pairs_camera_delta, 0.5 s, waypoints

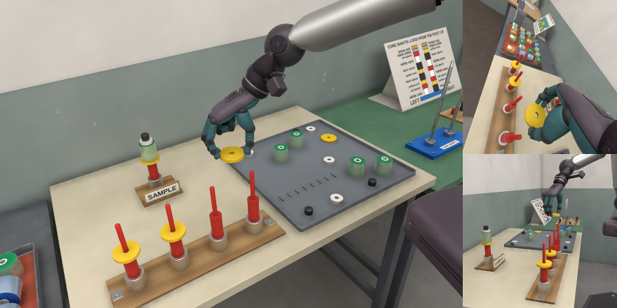R -1 -8 722, 7 84 53, -100 6 2, 48, tips 15 13 124, 24 76 126, 6 76 125, -10 41 61, -21 40 55. Base. Camera 628, -7 -84 -53

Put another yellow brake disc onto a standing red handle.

position x=-43 y=+46 z=-22 rotation rx=-0.2 ry=-1.1 rz=-0.2 grip=-15 thumb thumb_x=+0 thumb_y=+5 thumb_z=+0 index index_x=+0 index_y=-3 index_z=+0 middle middle_x=+0 middle_y=-2 middle_z=+0 ring ring_x=+0 ring_y=+1 ring_z=-1 little little_x=+0 little_y=+1 little_z=-1 | base forward=+0 left=+0 turn_left=+0.0
